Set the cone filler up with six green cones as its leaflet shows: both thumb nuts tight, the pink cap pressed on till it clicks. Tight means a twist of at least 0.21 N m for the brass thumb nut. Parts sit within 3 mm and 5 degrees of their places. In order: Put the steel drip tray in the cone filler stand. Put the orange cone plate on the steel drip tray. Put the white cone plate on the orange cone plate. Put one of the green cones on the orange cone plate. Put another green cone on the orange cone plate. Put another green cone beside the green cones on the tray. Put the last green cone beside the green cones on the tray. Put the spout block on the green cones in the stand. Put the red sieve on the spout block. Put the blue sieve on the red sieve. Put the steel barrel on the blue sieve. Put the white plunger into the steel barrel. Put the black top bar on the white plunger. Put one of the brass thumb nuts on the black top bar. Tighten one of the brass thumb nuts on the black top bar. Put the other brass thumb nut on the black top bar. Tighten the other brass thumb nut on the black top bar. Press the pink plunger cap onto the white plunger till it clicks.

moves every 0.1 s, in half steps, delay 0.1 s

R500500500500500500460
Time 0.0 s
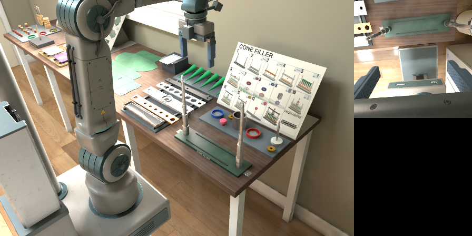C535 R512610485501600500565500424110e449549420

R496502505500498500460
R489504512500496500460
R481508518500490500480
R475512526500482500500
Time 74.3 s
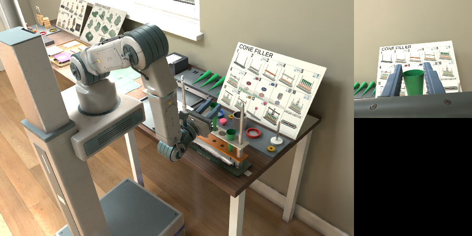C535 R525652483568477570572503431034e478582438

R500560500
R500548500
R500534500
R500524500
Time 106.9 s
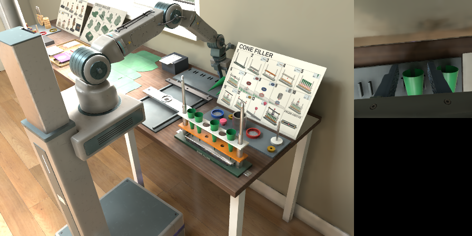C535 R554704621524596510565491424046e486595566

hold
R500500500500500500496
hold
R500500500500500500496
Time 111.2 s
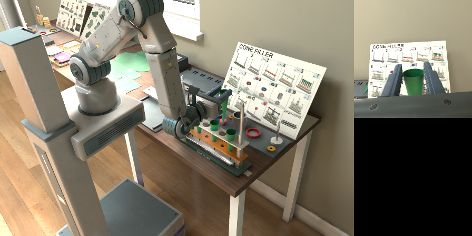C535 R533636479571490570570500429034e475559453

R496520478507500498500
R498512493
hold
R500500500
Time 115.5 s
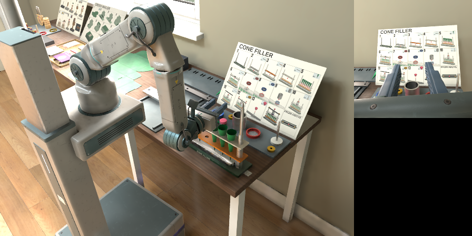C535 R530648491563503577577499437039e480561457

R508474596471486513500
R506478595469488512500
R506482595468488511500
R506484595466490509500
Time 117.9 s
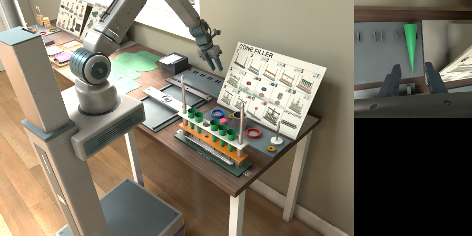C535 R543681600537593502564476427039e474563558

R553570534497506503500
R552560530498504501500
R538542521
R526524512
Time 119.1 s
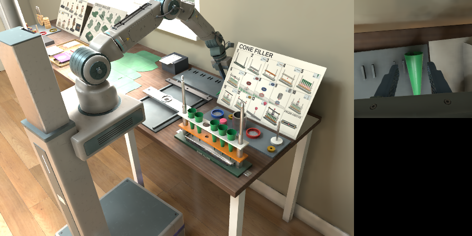C535 R559699609535594498562476425046e486588563

R533528516
R522520509
R512510503
hold
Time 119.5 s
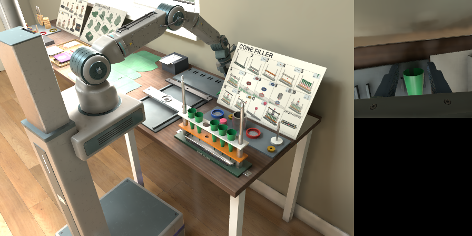C535 R564704611534594498562476425046e489597563

hold
hold
R500500500500500500496
hold
hold
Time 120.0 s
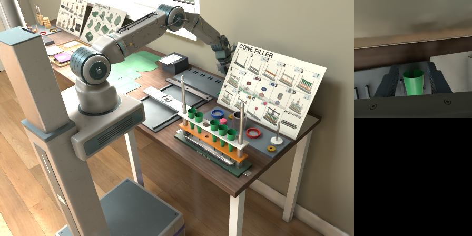C535 R564704611534594498562476425042e489597563

R500500500500500500496
hold
R498500499500500500496
hold
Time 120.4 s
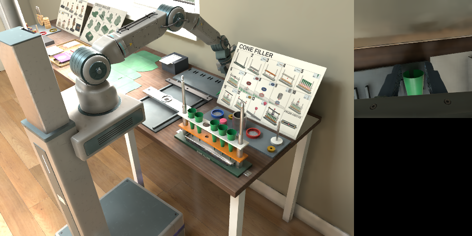C535 R564704611534594498562476425034e489597563

R500498500500500500496
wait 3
R500500500500500500496
hold
hold
R491492495
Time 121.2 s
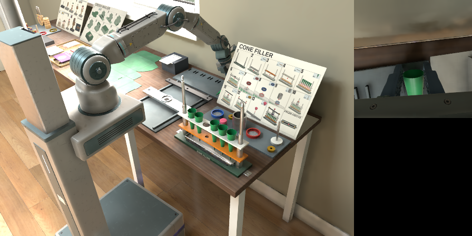C535 R564704611534594498562476425033e489597563

R478480489
R461460483
R447446474502500501500
R436432469502498499500
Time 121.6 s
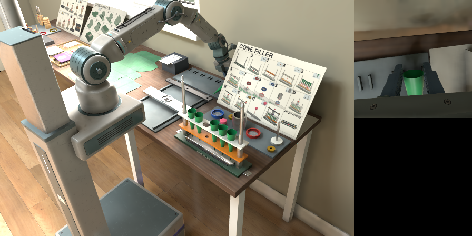C535 R558698608535594499562476425033e484583562

R430426467502496499500
R430424467505496497500e450396471
R435422467507494496500
R440420464509492496500
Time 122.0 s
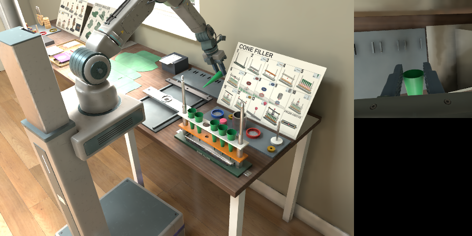C535 R543681601537593504564478426033e473560557

R444418463510490495500
R450416465513488491500
R454412464515484490500
R462412458518482489500
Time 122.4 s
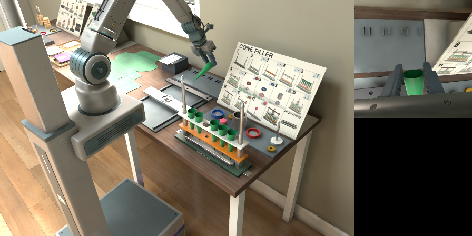C535 R531663593542590516569480430033e459541545

R471412450520482487500
R481414444523480486500
R491418437523478484500
R502428428522480481500e467466399
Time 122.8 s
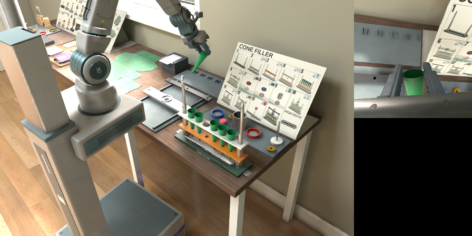C535 R525643582547581536576483438033e449528522

R506438421523480479500
R505450416525480480500
R509458405525484480500
R510472401524486482500
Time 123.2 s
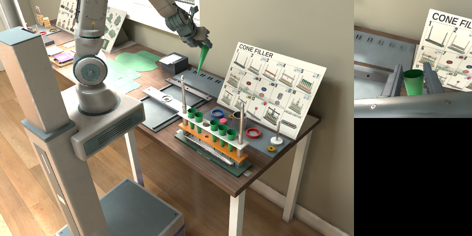C535 R526630564552565556582481446033e442524508

R506482400525488484500
R502490399529490487500
R496496399532492489500
R492500404534494489500e565526442
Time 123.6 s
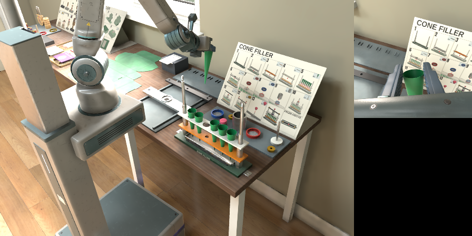C535 R526626542553546572584482450033e449526500

R491504410536498490500
R490506412536502492500
R488506413536504492500
R487508415536508490500
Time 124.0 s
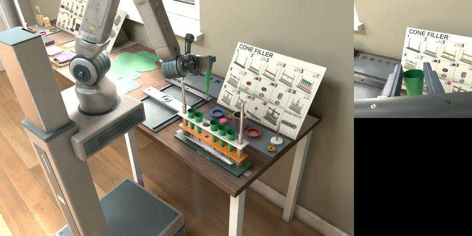C535 R524626521555522581584490446033e463534485

R490514414534512489500
R490522414532514490500
R490528418528516491500
R491536431521514492500
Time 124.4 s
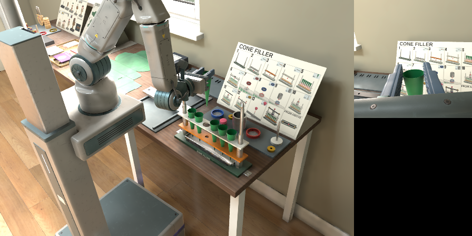C535 R521630502563497578578498437033e474548467

R490540449516512494500e521564429
R494536469509508496500e512550445
R496528484504504499500
R499516496
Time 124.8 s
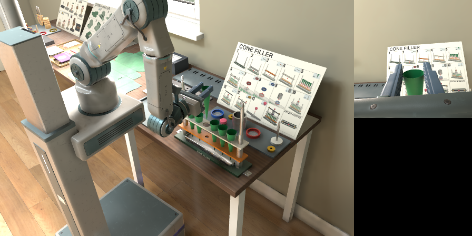C535 R519637492568487572573502431033e478560456

R500506500
hold
hold
R500510500e499508489
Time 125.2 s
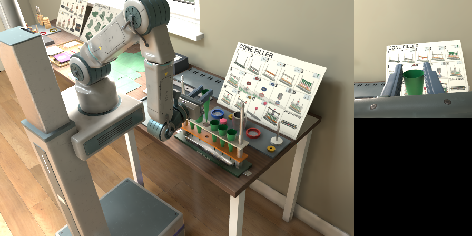C535 R519639491569487572572503431033e478560456

R499520498e498522477
R499536498e502538465
R500552500e512552464
R500562500500502500500
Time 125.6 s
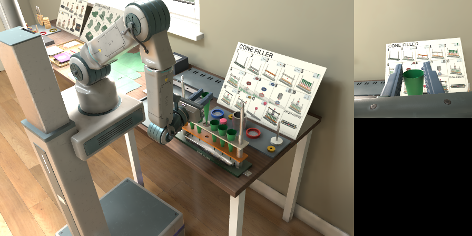C535 R519645491568487572573503431033e479568449

R500564500
R499560502
R500554500
R500544500
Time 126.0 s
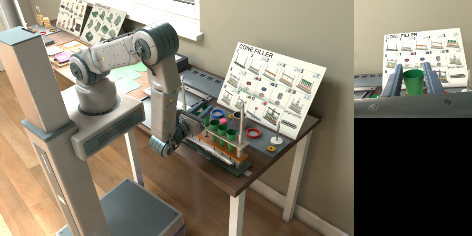C535 R519658491569486571572503431033e484581445

R500532500
R500522500
R498516499
R498510499
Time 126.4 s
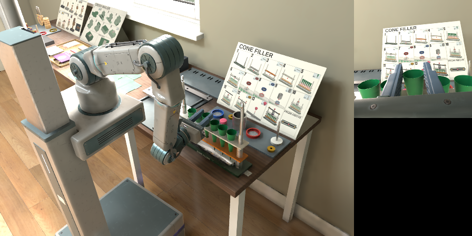C535 R519665491569487571572503431033e485587443

hold
hold
hold
R500500500500500500514
R500500500500500500505
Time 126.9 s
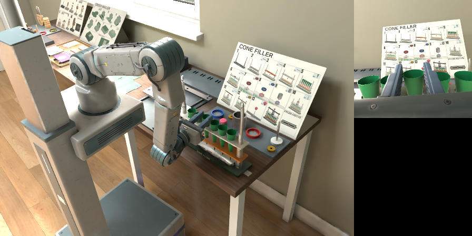C535 R519666491569487571572503431035e485587443

R500500500500500500496
hold
R500498500500500500497
hold
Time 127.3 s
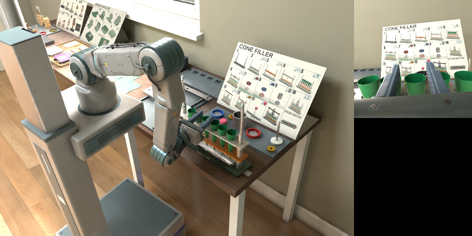C535 R519666491569487571572503431042e485587443

hold
hold
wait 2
R495490496
R490474491
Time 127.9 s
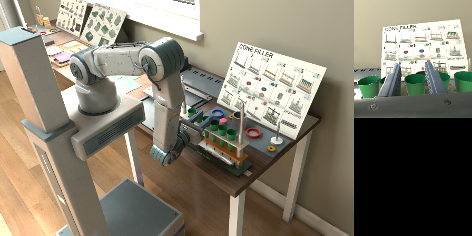C535 R519665491569487571572503431038e485586443

R482450482498500499500
R478430477495498503500
R480424482491498508500
R488426492488498511500
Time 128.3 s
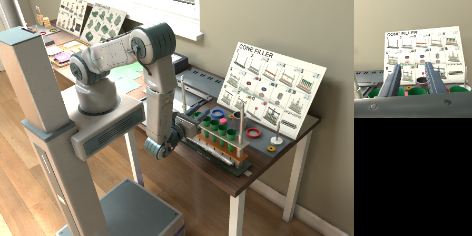C535 R514651487569491572572502431038e478570446

R500434506484498518500
R512444516480500525500
R522456525480504527500
R528466531480508527500
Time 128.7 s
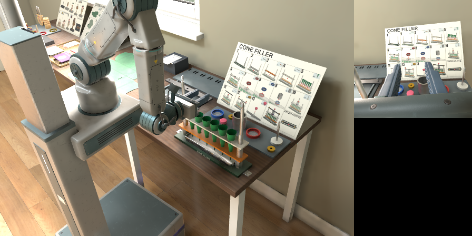C535 R517639490569513571571505430038e469546463

R534476533481512530500
R536480533485514531500
R537482538487518530500
R538484542492522527500
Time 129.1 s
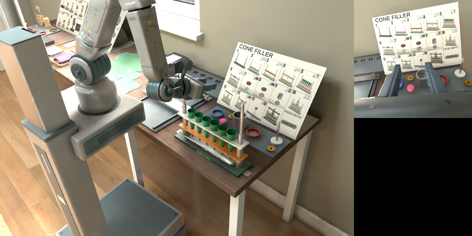C535 R525635497570537561562511422038e458532482

R535486545497526526500
R530488548499526527500
R522492552503526526500
R515498554505526524500
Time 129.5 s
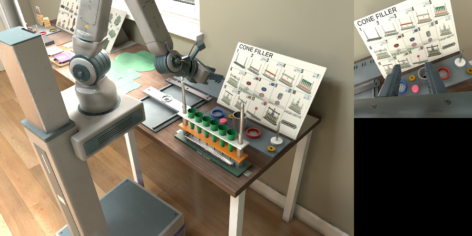C535 R532633508572552547542522412038e448526494

R509504557507526525500
R504508557509526526500
R497514560509524526500
R492518562511524526500
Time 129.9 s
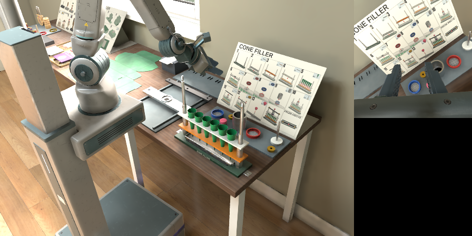C535 R533635520569563537519534408038e444524501

R486522565511524526500
R477528564509522526500
R472532563509522527500
R468536561508522529500
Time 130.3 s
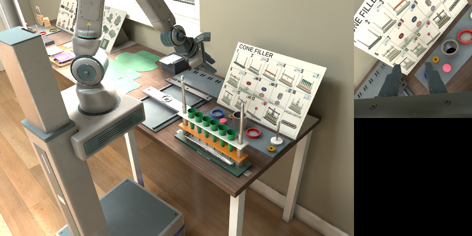C535 R529641534561573530494542409038e444524506

R461540562506520529500
R457544561504520528500
R452546559504522530500
R443550559502522530500
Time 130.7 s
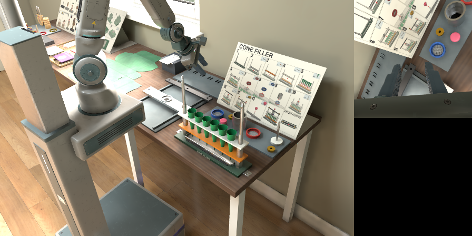C535 R519651547547585525470542414038e448526514

R440552557500520529500
R436552554497520530500
R433554551496520530500
R429558552494520529500
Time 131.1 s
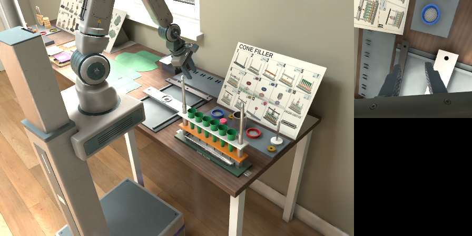C535 R505663559530594517448531420038e450530528

R425560549492520529500
R423560544490520528500
R424564540490520526500
R427568537489518524500
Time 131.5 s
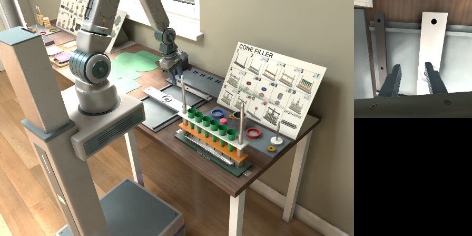C535 R488677568512599506432513428038e452537544

R438566528490514520500
R450558521492510514500
R469544512495506509500
R484532506
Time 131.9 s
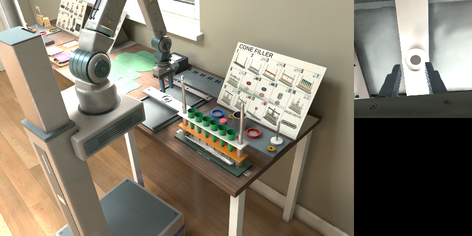C535 R477690573501600499425500434038e455546556

R495516503
hold
hold
hold
R500500500500502500529
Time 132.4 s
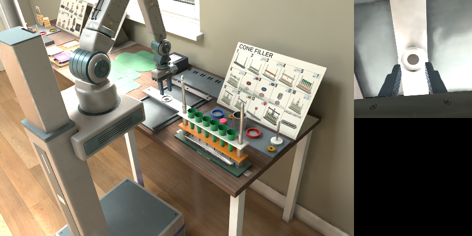C535 R476692574500600499425500434038e456548558

hold
hold
hold
R500506500
R500516500
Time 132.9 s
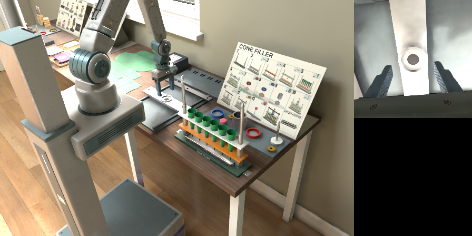C535 R476692574500600499424500434067e456548558

R500532500
R502548501
R502550499
R501538498
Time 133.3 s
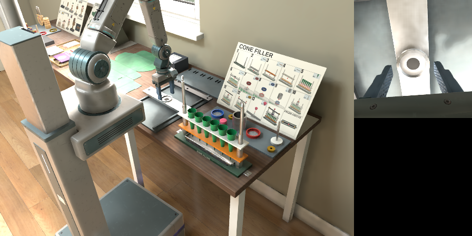C535 R476700574500600499424500434067e462556562

R501522498
R500510500
R500502500
hold
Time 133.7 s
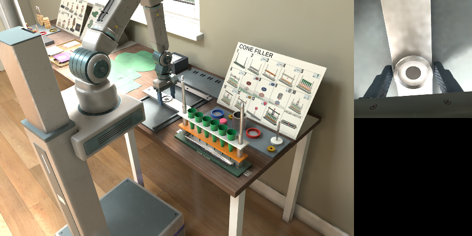C535 R476704574500600499425500434067e464558563

hold
R500500500500500500460
R500500500500500500460
R500500500500500500460
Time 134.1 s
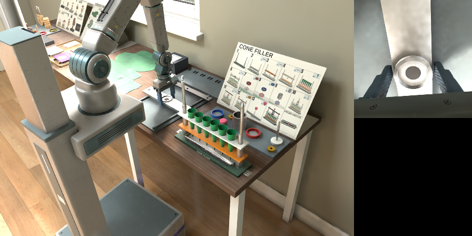C535 R476704573500600499425500434057e464558563

R500500500500500500490
R500500500500500500490
R500500500500500500490
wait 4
R500486500
R500472500
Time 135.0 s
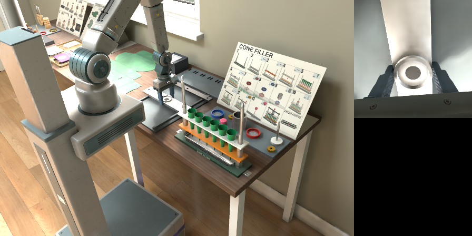C535 R476704573500600499425500434058e463558563

R502460499
R509450492
R523438479e489454451
R535430464e494448434
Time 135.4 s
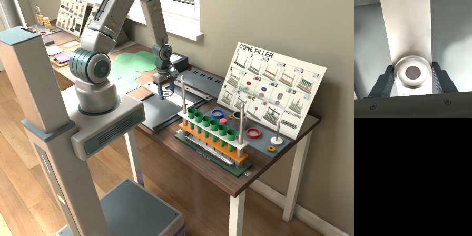C535 R479693572500600499425500434058e459549556

R547426453e493448429
R552424449e490450428
R553424445e486454427
R553426440
